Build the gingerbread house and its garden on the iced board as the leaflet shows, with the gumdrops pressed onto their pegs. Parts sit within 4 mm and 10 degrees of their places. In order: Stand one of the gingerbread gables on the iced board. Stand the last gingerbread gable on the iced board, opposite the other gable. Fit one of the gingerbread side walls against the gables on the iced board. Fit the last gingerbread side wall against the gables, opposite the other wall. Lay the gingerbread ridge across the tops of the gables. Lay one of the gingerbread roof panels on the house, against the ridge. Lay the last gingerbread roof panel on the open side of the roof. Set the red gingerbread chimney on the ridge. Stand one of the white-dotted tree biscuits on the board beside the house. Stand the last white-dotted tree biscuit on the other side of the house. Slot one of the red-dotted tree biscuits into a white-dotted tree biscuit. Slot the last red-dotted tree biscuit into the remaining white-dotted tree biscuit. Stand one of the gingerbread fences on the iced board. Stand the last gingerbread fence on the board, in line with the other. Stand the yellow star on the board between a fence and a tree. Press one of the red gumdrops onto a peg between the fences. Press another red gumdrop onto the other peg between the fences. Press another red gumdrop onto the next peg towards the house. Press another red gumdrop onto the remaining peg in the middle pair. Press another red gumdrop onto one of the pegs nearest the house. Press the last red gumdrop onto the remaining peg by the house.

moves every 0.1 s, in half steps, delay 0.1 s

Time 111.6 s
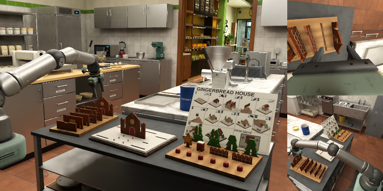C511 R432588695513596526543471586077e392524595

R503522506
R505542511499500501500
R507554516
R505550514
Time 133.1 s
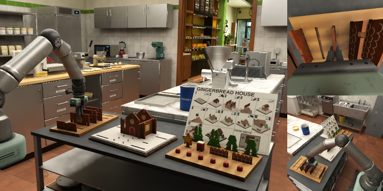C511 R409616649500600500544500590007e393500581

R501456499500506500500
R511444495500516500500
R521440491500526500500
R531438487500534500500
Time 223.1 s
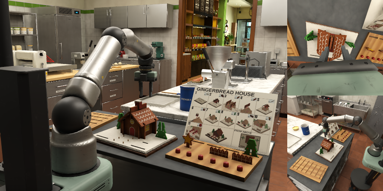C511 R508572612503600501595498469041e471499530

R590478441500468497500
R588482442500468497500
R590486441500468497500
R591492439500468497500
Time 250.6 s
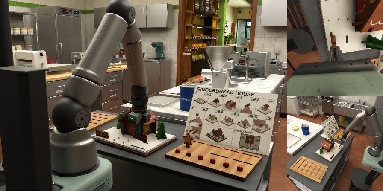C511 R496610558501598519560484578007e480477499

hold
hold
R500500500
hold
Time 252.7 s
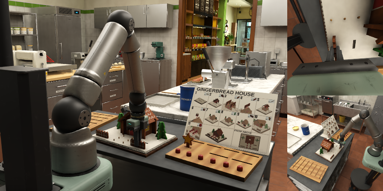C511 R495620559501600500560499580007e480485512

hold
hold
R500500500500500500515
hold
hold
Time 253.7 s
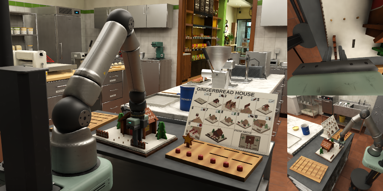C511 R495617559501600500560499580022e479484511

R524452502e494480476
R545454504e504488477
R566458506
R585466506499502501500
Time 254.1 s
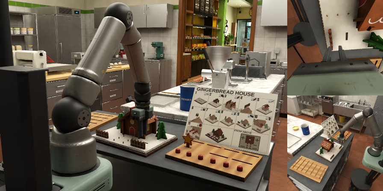C511 R503607559501600500560499580022e478480505

R592472507
R595476507
R597480507
R600484507500502500500
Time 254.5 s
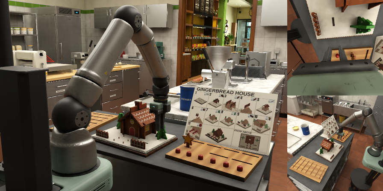C511 R523600561500600500560500580022e486482502

R600486507
R599490506501502499500
R593496506
R571504505
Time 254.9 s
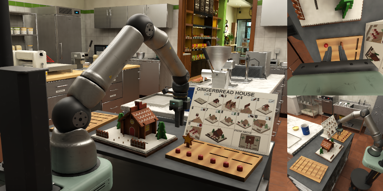C511 R546598562500600500562500579022e497489503

R545512504
R521512502
R508510500
hold
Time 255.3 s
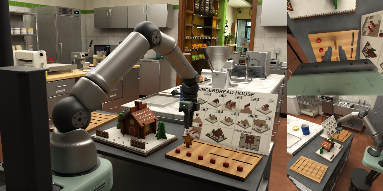C511 R554600563500600500561500579022e503495504

hold
hold
R499522501
R500544500
R500558500
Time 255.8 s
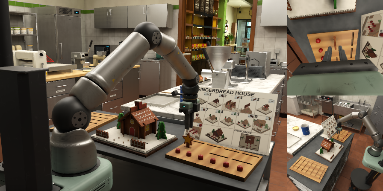C511 R554602563500600500562500579022e503496505

R500560500
R500550500
R500534500
R499516499
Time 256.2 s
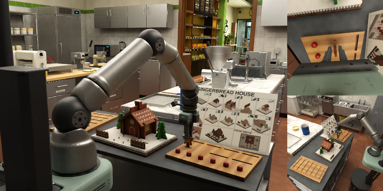C511 R555614563500600500562500579022e507502507

hold
hold
R500500500500500500478
hold
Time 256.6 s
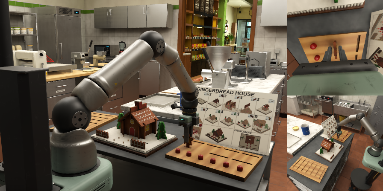C511 R554616563500600500562500579022e507503508

hold
hold
R500498500
R500482500
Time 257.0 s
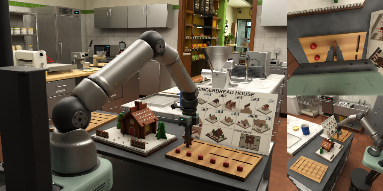C511 R554616563500600500562500579008e507503508

R500464500
R493464501
R479474504
R449478510504500502500
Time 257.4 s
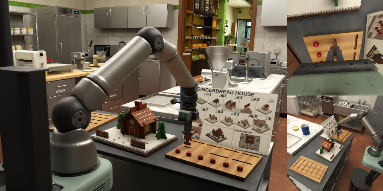C511 R553610563500600500562500579007e505500506

R420478514511500503500
R406480517514500503500
R402484518515500505500
R399486518515500505500
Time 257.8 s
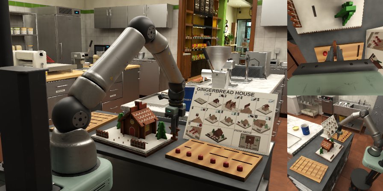C511 R535606566498600509562494578007e498491503

R400488517515498505500
R400494517515498505500
R406500517515500505500
R429506512510500505500
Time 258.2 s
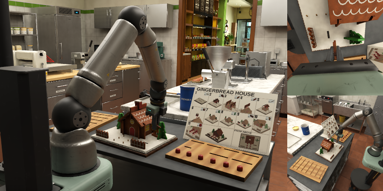C511 R513604570495598521561486578007e490483500

R454512507
R479512504
R493510501
hold
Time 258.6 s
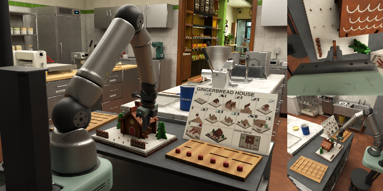C511 R504606572494597524562485577007e488482500

R500502500
R500500500501500499500
hold
hold
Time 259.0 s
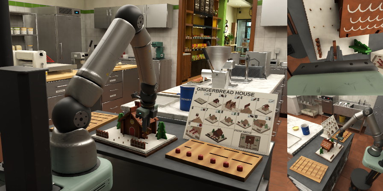C511 R504606572494597524562484577007e488482501

R500514500
R500528500
R499528501
R499518499
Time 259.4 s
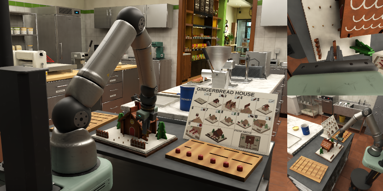C511 R504610572494597524562484577007e489484502

R499510496
R499506493499500501500
R503504494493498504500
R509506497486498508500e504514519
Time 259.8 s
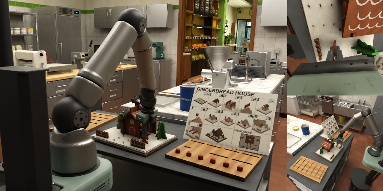C511 R504612571494597523562485577007e490485503

R506506503474498502500e482518542
R500506508469498493500
R497508508476498487500
R497506506486500485500
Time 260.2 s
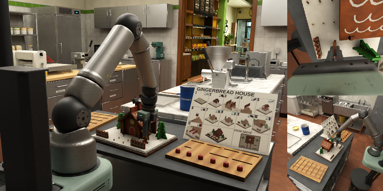C511 R505614572494600505560500580007e487488511

R497504503493500490500
R499508501
hold
hold
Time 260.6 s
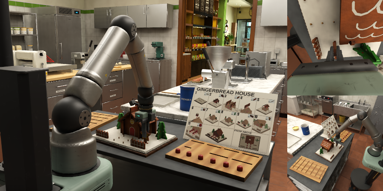C511 R504615573500600500560500580007e481489516

R499502501500500500514
hold
hold
hold
R500496500
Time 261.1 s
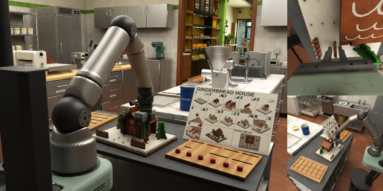C511 R504615573500600500560500580021e481490516

R500476500
R501456499500502500500
R504450496503510500500
R507454493506522500500
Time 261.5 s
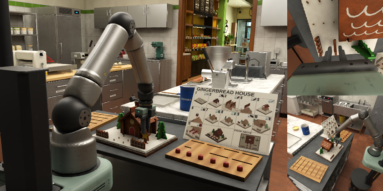C511 R504609573500600501561499579021e480487513

R516460485507530502500
R522466479507534502514
R528470477508536503500
R526474475510536502500
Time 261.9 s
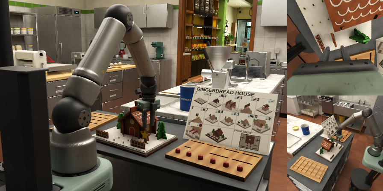C511 R508600569500600506578496562035e478481507

R529476473508536500500
R529478473508536500500
R531482471510536502500
R532488470508536503500
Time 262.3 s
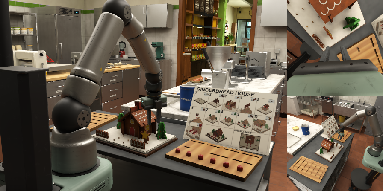C511 R515595563502599513593493537035e477476500

R535494470508536503500
R534502469508536500500
R534508469508536500500
R532514470510536502500
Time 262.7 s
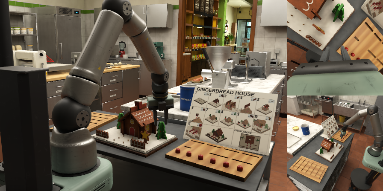C511 R522594556506598519599493510035e478474495

R532518473510536502500
R529522473508536500500
R528526474508536500500
R529528475508536500500
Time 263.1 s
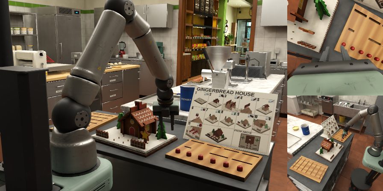C511 R529599550511597524598494481035e480474493

R529530475510536502500
R526532478510536502500
R526532484507534502500
R520532489507530502500
